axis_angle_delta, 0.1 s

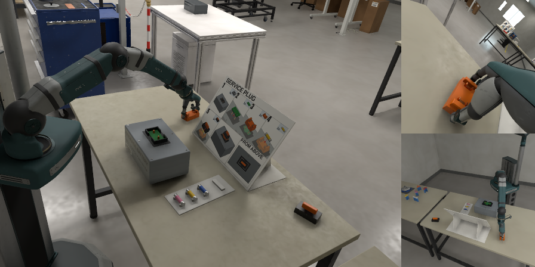R 471 623 25, -3 3 -100, 62 79 1, 52, tips 15 1 125, 15 92 126, 6 44 67. Base. Camera 660 -769 816, -8 84 -54, 98 15 9

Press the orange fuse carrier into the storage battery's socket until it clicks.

position: -3.5 -0.7 0.0; rotation: -0.29 -0.37 0.88 9.3; gripper: 3.7; thumb: 0.0 0.9 0.1; index: 0.0 -0.9 0.1; middle: 0.0 0.0 -0.2
base: 0.0 0.0 0.0
